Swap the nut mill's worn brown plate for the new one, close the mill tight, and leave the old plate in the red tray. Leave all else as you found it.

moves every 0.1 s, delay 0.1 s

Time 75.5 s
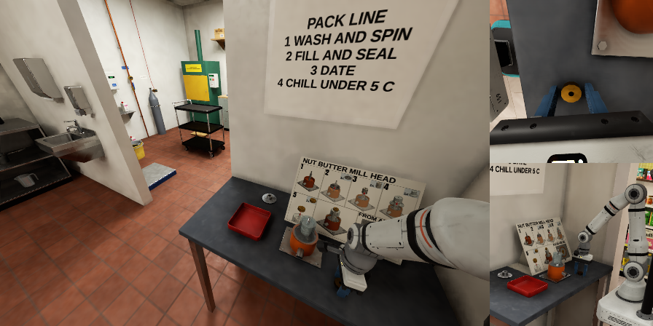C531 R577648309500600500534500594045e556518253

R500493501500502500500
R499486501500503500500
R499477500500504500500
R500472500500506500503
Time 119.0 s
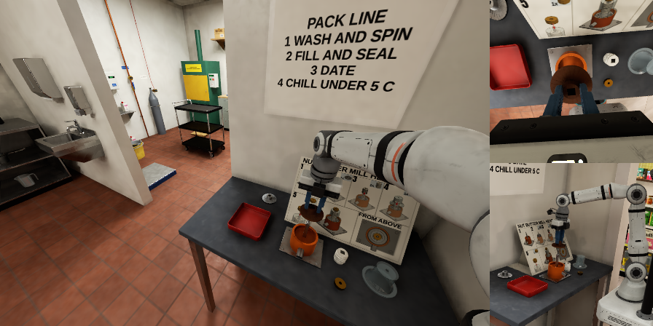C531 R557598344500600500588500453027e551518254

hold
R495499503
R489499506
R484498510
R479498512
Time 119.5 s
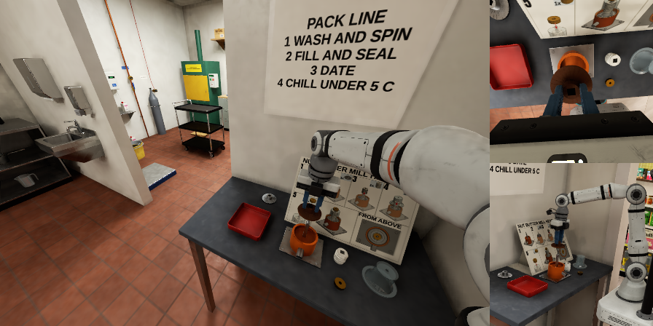C531 R554598345500600499588500453027e550519255

R474498513501500501500
R470499514
R469502515
R470505517500500500500
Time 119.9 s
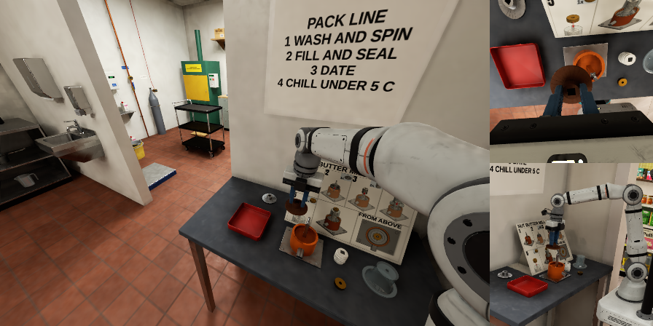C531 R544597351500600500588500453027e548520260

R471509518
R472513517
R472514517
R471514517
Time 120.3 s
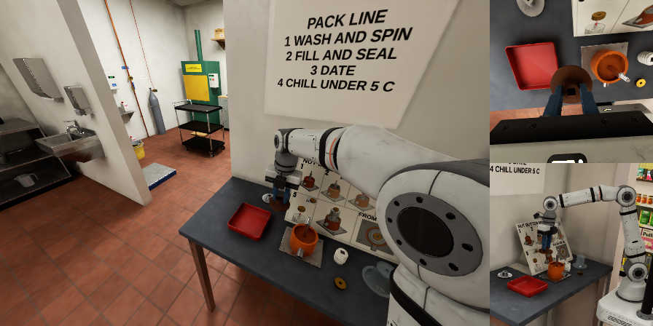C531 R532601357500600500588500453027e545522269

R470514517
R471515515
R474518512
R479523510
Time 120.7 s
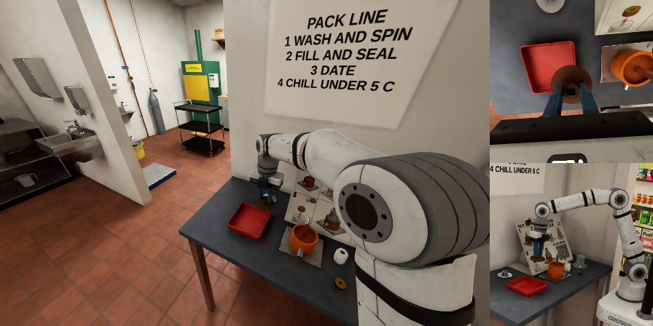C531 R518608366500600500588500453027e540527278

R482528509
R484531509
R487532508
R491531506
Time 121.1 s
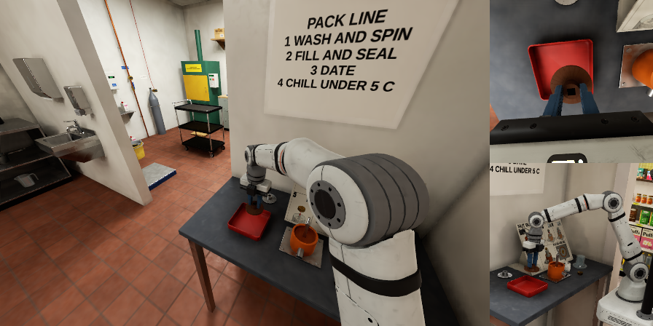C531 R510621370500600500588500453027e535531286

R495528502
R497525500
R499519500
R500514500
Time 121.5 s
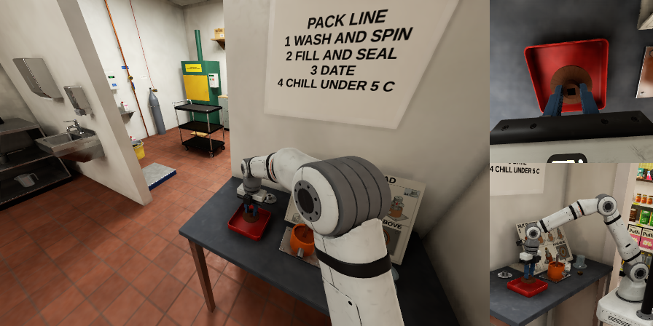C531 R507634372500600500588500453027e532535291

hold
R500500500
R500498500
hold
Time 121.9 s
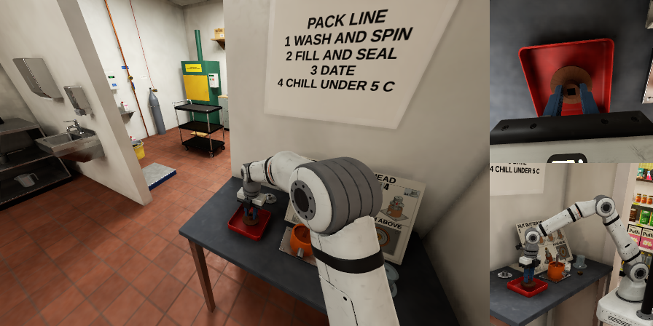C531 R507638372500600500588500453027e532536293

R500499500
R500501500
R500503500
R499503500
R499502500
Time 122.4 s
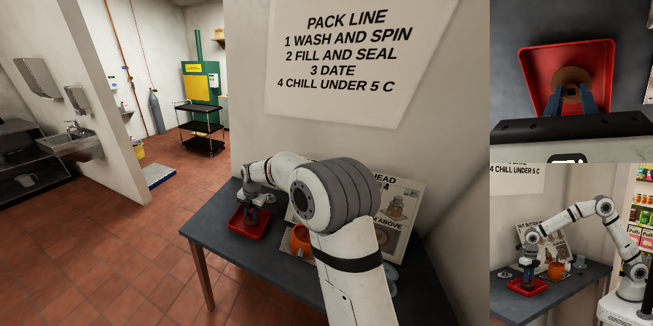C531 R507639372500600500588500453027e532536293

R499501499
R500501499
R500501500
R500502500
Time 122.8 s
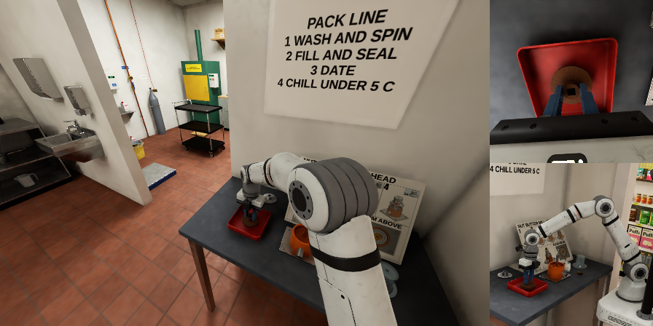C531 R507640372500600500588500453027e532537294

hold
R500501499
R500501500
R500501500
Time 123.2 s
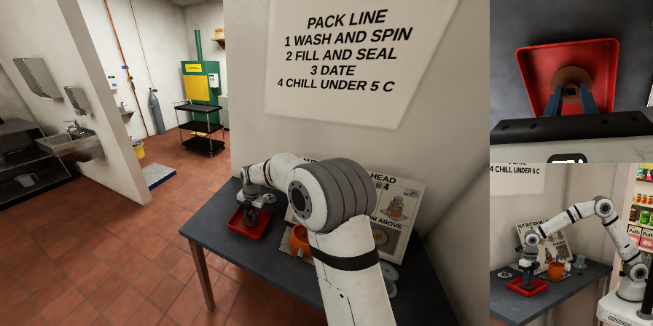C531 R507641372500600500588500453027e531537294

R500501500
R501501500
hold
R500500500
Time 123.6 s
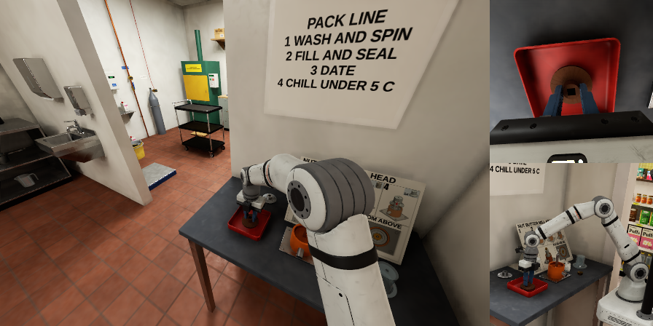C531 R507642372500600500588500453027e531538295

R500501500
R500502500
hold
R500499500
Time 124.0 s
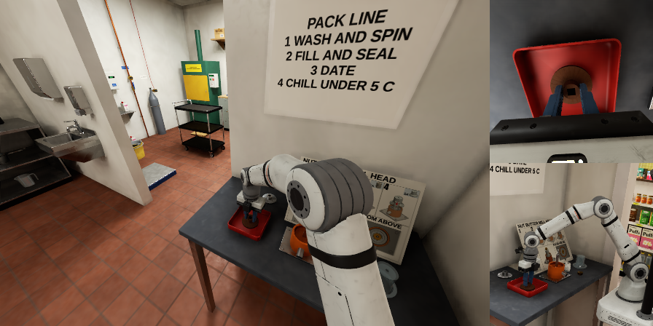C531 R507642372500600500588500453027e531538295

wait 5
R500500500500500500519
hold
hold
hold
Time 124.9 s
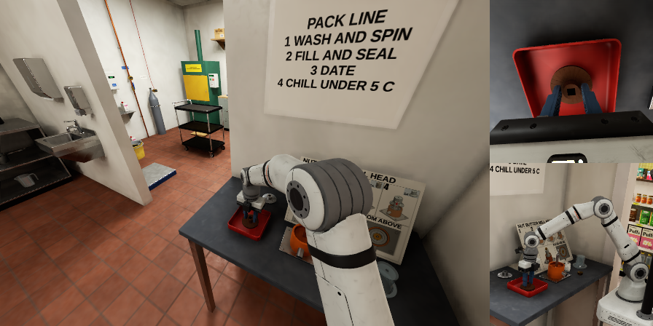C531 R507643372500600500588500453038e531538295

hold
hold
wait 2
R501494499
R501488499
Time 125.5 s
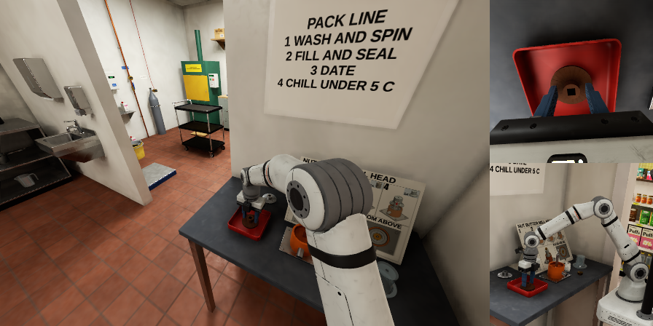C531 R507642372500600500588500453046e531538295

R501482500
R501480503500498500500
R507484510500493500500
R514491517500488500500
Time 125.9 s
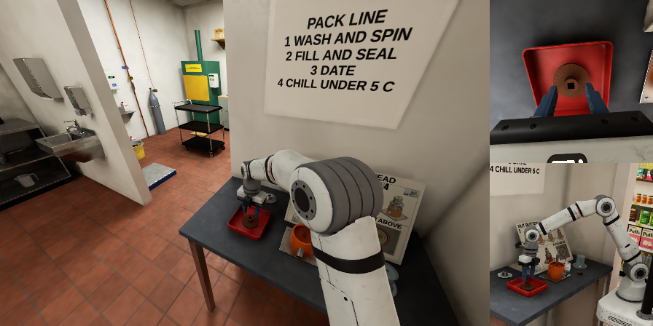C531 R507635373500600500590500455046e532536293

R517495522500485500500
R517494523500485500500
R516493523500485500500
R517493523500485500500
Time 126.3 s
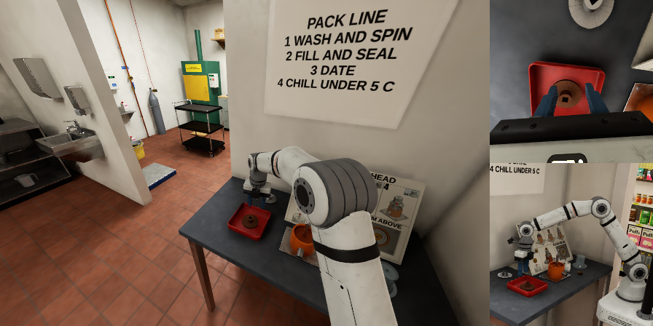C531 R515632382499600500597501476046e535539297

R517494523500485500500
R517495524500485500500
R519499526501485499500
R521503528501485499500
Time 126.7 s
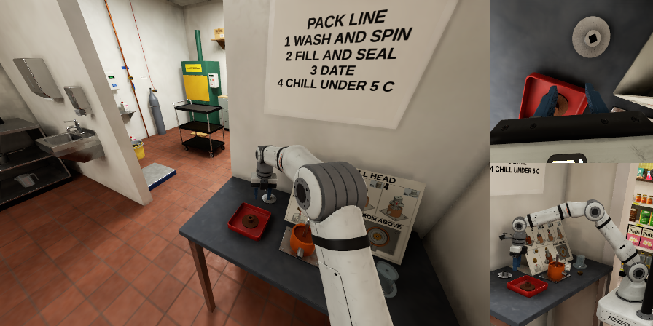C531 R522629393499600500600501499046e537544304

R521505529500485500500
R520506528500485500500
R516510522500489500500
R511513515500493500500
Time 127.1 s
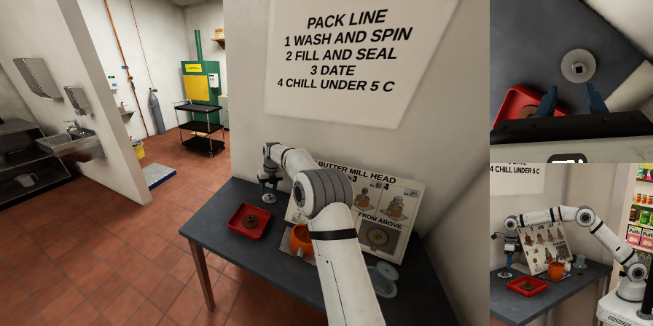C531 R531632404500600500598500521046e541553313

R506514510501496500500
R504513506501498500500
R502507503
hold
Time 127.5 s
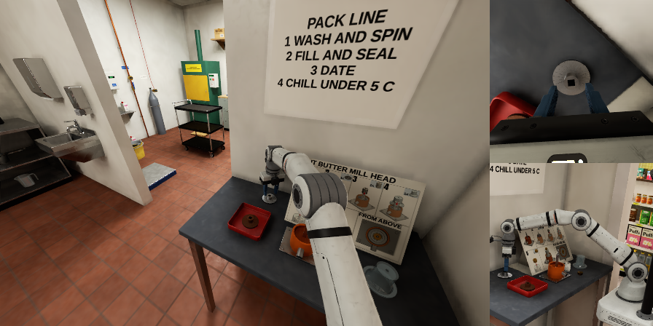C531 R534638408499600500597501526046e542559318

hold
hold
R500501500
R500502500500500500495
R499504500
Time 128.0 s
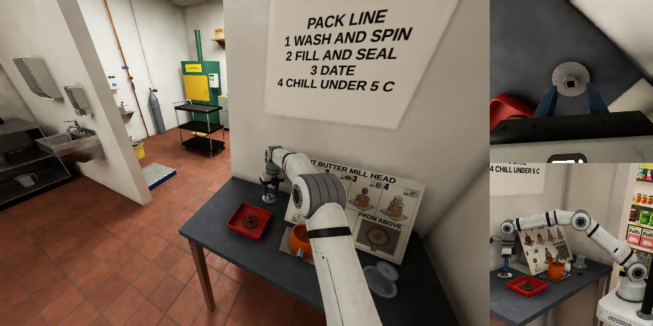C531 R534638409500600500597500526046e542559318

R499505500500500500491
R499506500
R499506500500499500497
R499506501
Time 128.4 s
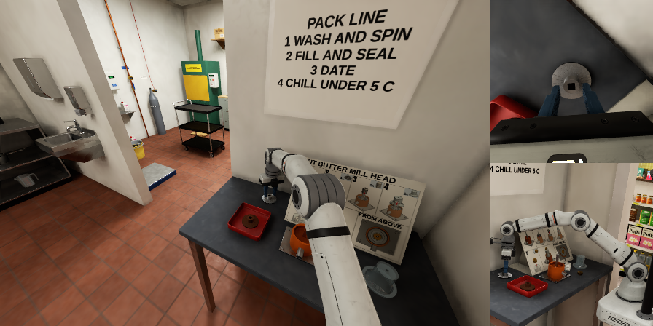C531 R533640409500600500597500526034e542560319

R499505501
R499504501
R500503500
hold
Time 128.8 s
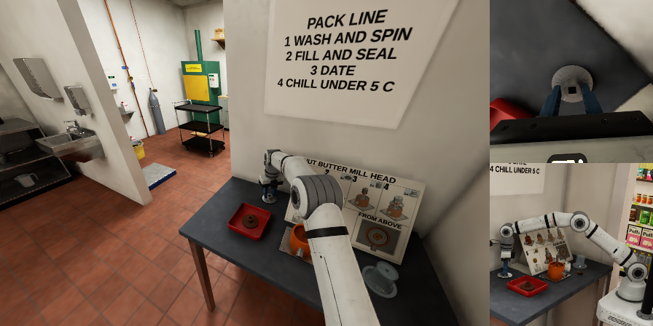C531 R533643409500600500596500527034e542561319

hold
hold
R500500500500500500495
R501500499
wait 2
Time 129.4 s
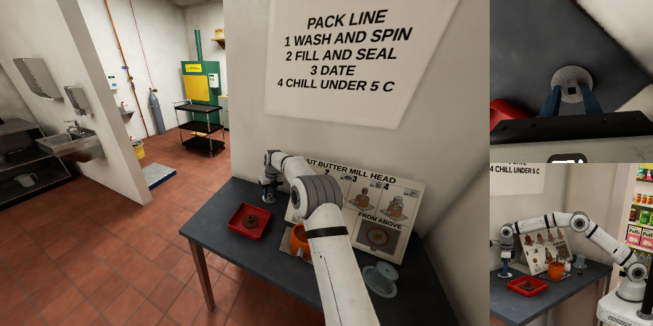C531 R533643409500600500596500527032e542561319

R500499500500500500471
hold
hold
hold
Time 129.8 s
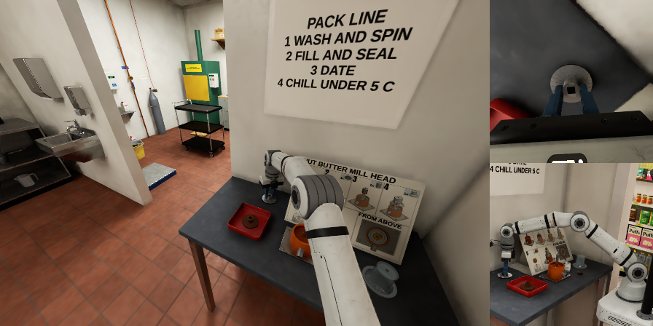C531 R533643409500600500596500527027e542561319

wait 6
R499493499
R498487498
R498480498
R498474497500501500500
R498471490500504500500
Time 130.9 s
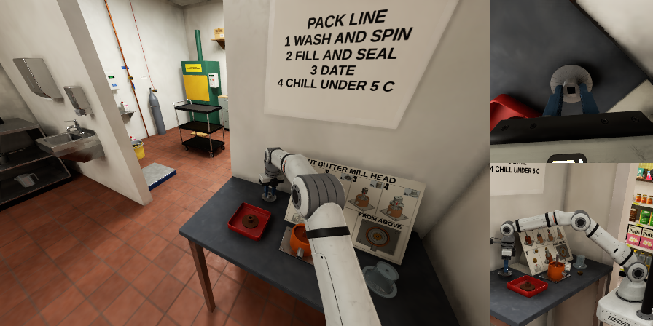C531 R533638408500600500596500527027e542560318

R498470481500507500500
R498471475500509500500
R498472474500509500500
R498473474500509500500
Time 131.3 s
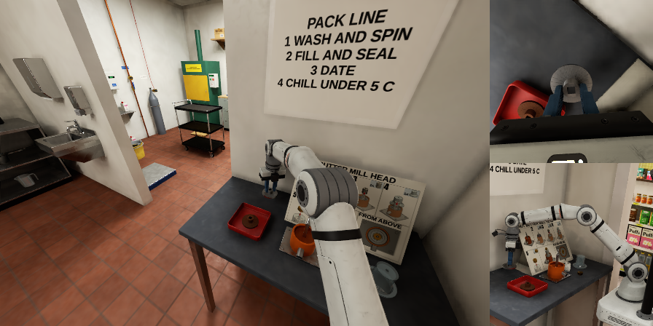C531 R532628403500600500598500520027e542550311

R497472474500509500500
R499474473499510500500
R501477472499510500500
R507480471500510500500
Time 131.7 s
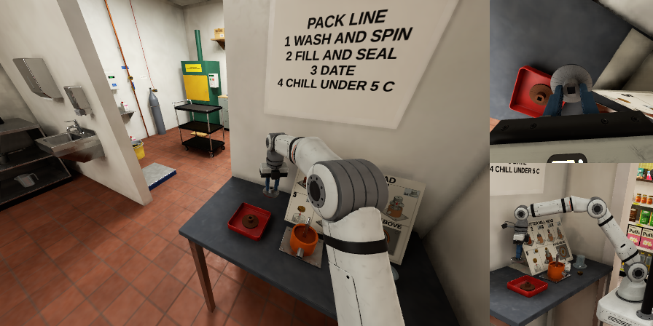C531 R531615390500600500600500503027e542540299

R511481470500510500500
R514482470500510500500
R514483470499510500500
R514483470499510500500
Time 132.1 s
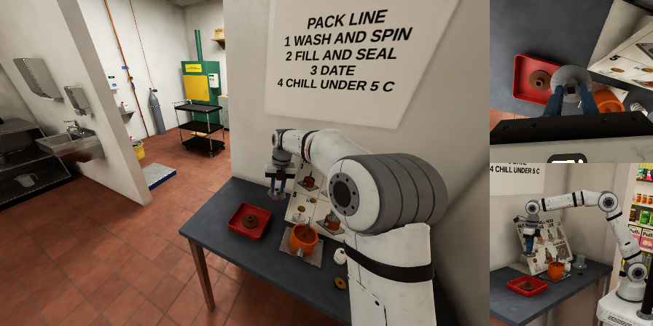C531 R535608377500600500599500488027e545531287

R514483471500510500500
R514484470500510500500
R514485469500510499500
R517489469500509499500
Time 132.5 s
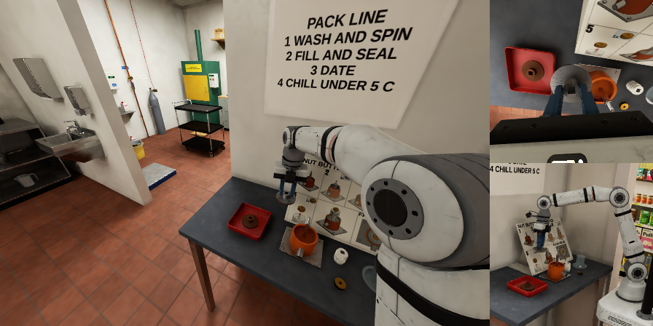C531 R541601365499600500596501473027e547524273

R520492469499508500500
R522496471499508500500
R523498474500508500500
R520499477500507500500
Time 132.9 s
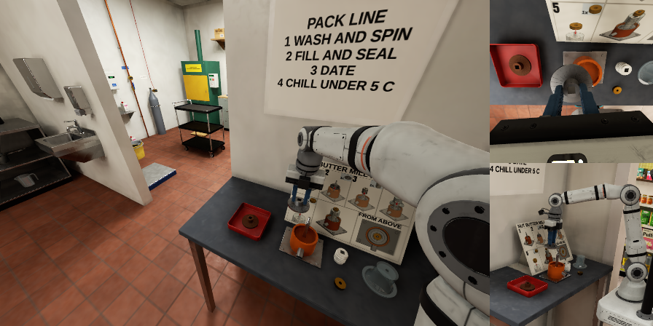C531 R549598351500600500592500461027e550520261

R517500481500505500500
R510504489
R503507496
R499506500
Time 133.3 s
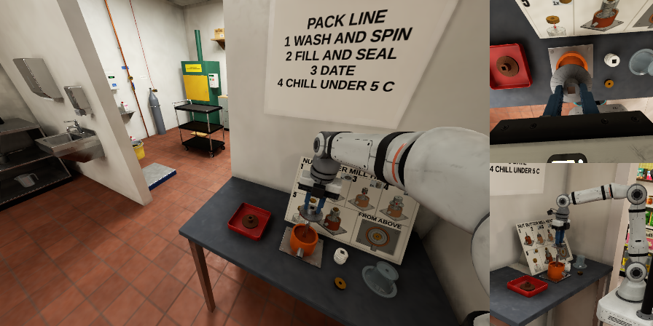C531 R556599344500600500589501454027e551518253

R499502500
hold
R500498500500501500500
hold
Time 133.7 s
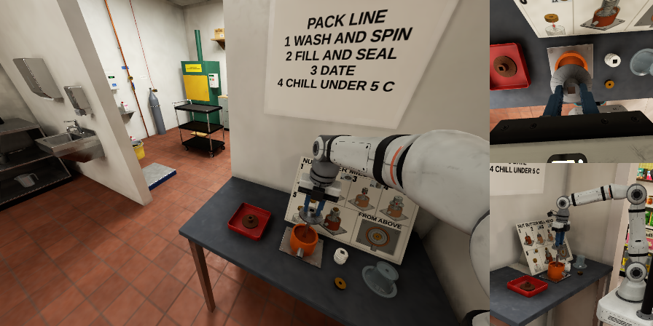C531 R556600343500600500589500454027e551518254

R500499500
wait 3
R500500500
R500501500
R500502500
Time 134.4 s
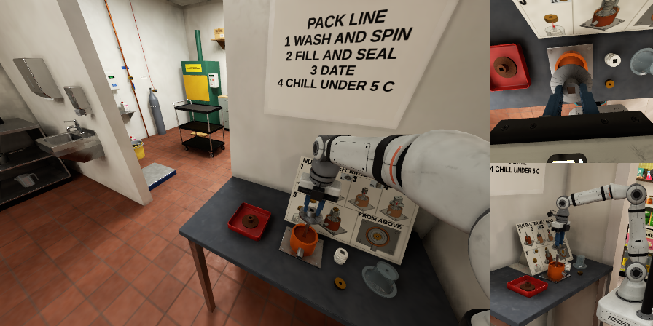C531 R556601344500600500588500453027e551518254

R499502500
R499503499
R499504499
R500505500
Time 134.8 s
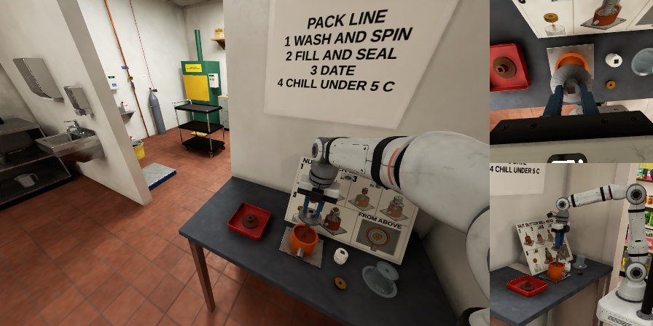C531 R556602343500600500588500453027e551519254

R500504501
R500504501
R500504500
R500504499
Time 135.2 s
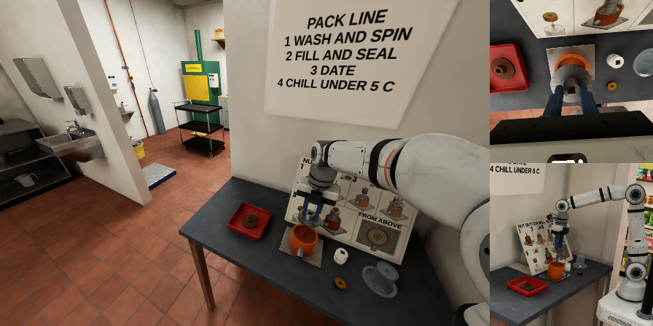C531 R556605344500600500588500453027e551519255

R501504499
R501503500
R500503500
R500504500
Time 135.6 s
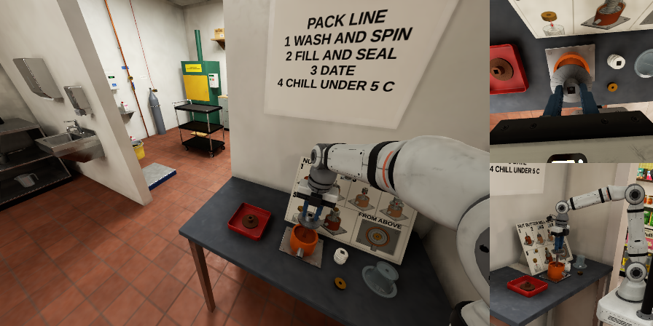C531 R556607344500600500588500453027e551519256

R500504499
R500503499
R499502499
R500501499
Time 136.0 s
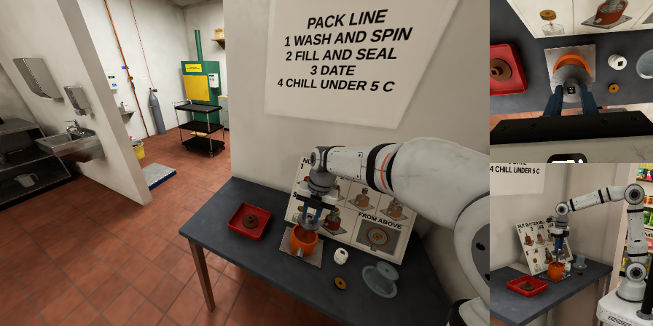C531 R556609343500600500588500453027e551519256

R500501500
hold
R500499500
hold
hold
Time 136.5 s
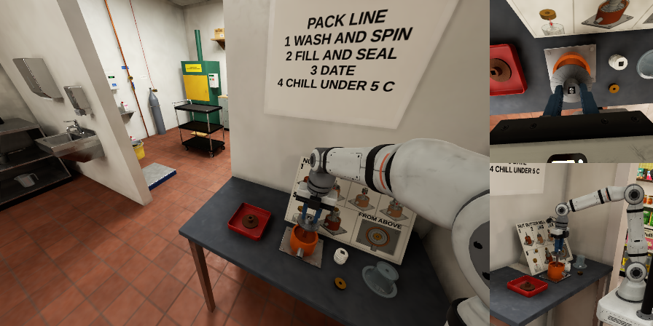C531 R556610343500600500588500453027e551519256

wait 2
R500500500
R500501501
hold
R501501501
R501502501
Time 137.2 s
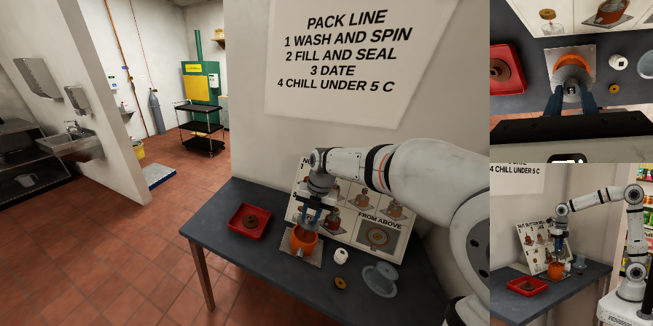C531 R556610344500600500589500453027e551519257

R501502500
R500498500
hold
hold
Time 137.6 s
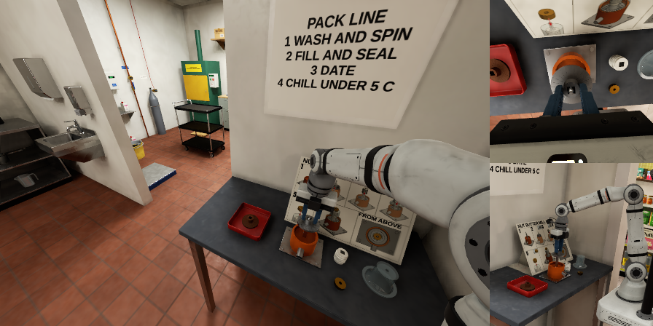C531 R556610344500600500588500453027e551519257

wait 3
R501499500
hold
hold
R500500500
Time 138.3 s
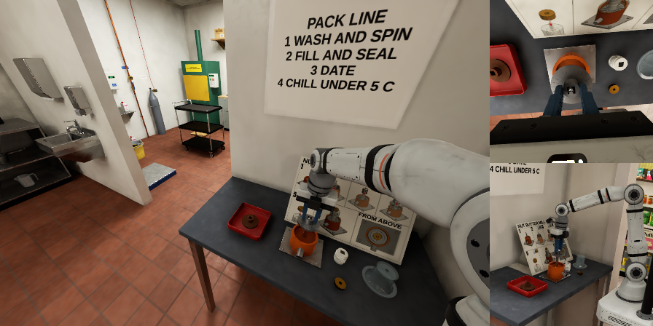C531 R557610344500600500588500453027e551519257

hold
R500500500
R500500500
hold
R500500500
R500500500
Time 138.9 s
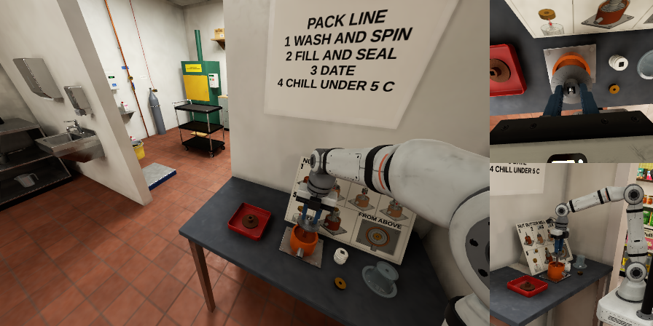C531 R556611344500600500588500453027e551519257

hold
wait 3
R500500500
hold
R500500499
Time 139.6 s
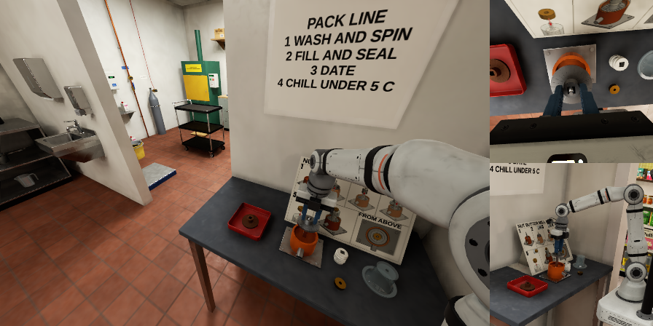C531 R556611344500600500588500453027e551519257

R500500499
R500500499
R500500499
R500501499
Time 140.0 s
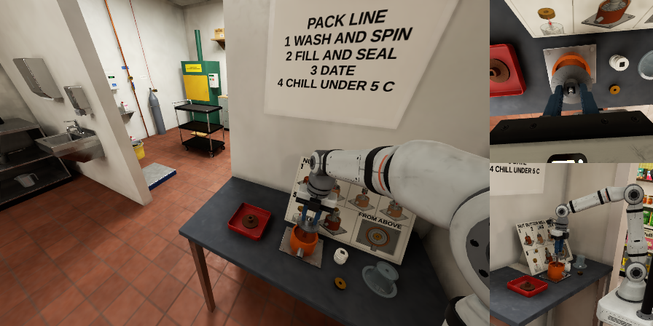C531 R556611343500600500588500453027e551519257

R500502499
R500502500
R500502500
R500502500
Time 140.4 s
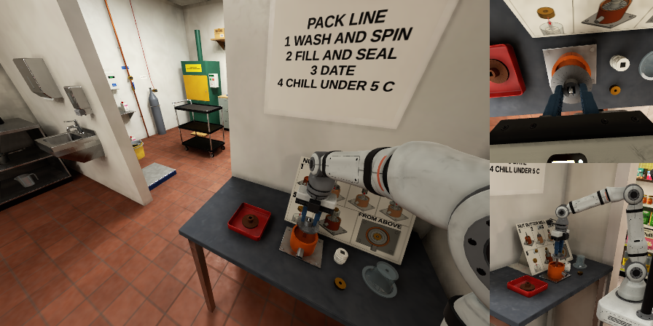C531 R556613343500600500588500453027e551519257

hold
R500501499
R500502499
R500504499
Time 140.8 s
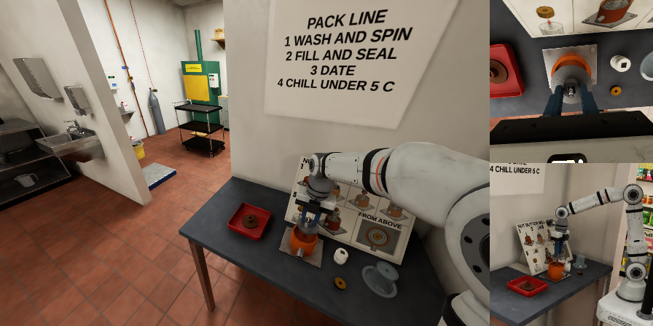C531 R556614343500600500588500453027e551519258

R500504498
R500504498
R500504499
R500504499
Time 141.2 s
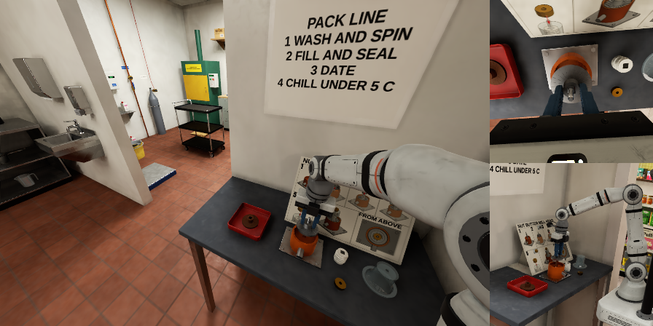C531 R556616343500600501588500453027e551519258

R500504499
R500503499
R501503500
R501503500
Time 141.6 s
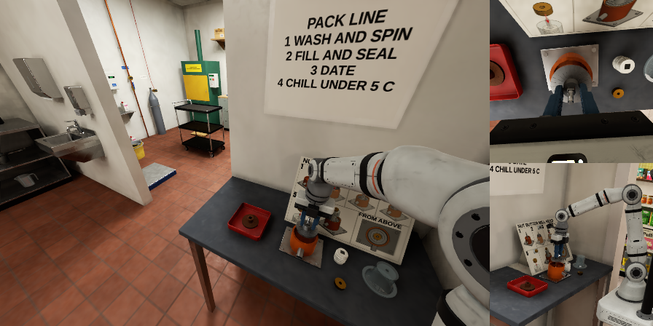C531 R556618343500600500588500453027e551519259

R501503500
R501504500
R500504500
R500504500
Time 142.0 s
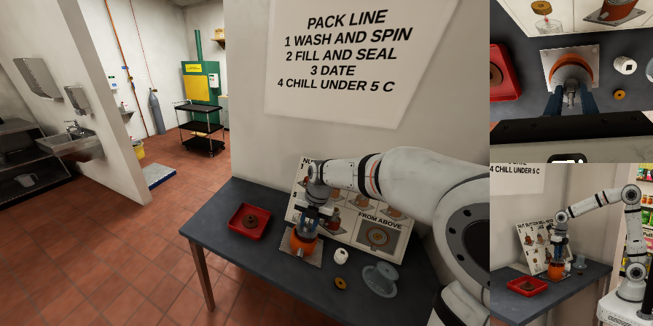C531 R556620343500600500588500453027e551520260

R500504500
R500503500
R500503500
R500503501
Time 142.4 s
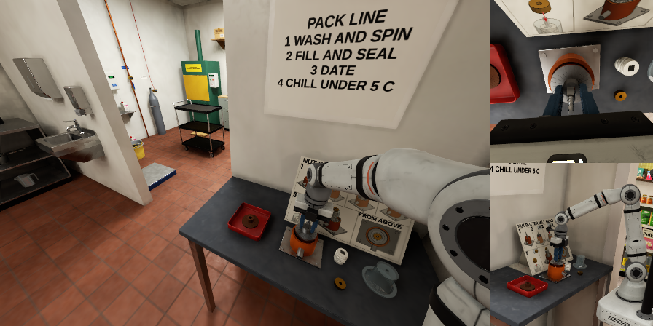C531 R556622343500600500588500453027e551520261

R501503501
R501503501
R501503501
R500498500
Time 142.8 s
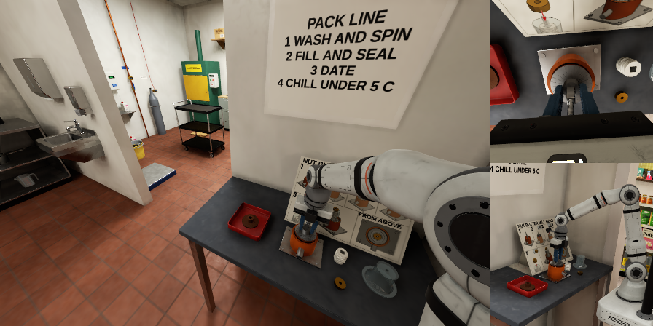C531 R556624343500600500588500453027e551520262

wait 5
R500499501
hold
R500500500
R500501500
